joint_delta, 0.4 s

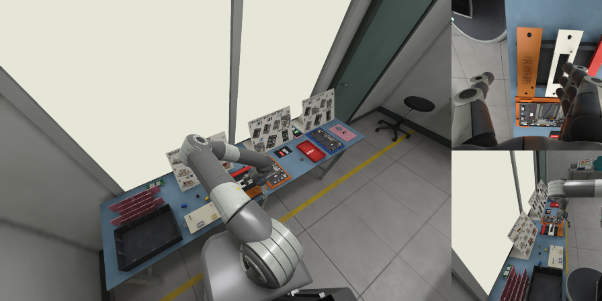R joints -24 85 -56 115 82 67 -124, 452 -200 98, 0 0 -100, 98 22 0, 136, tips 0 -80 177, 30 79 179, 0 79 179, -30 79 179. Torso joints 995. Base. Camera 14 134 1061, 62 -19 -76, -29 -96 0

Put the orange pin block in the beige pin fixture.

R502506505496510496498474t500511499i500482499m500482499r500482499
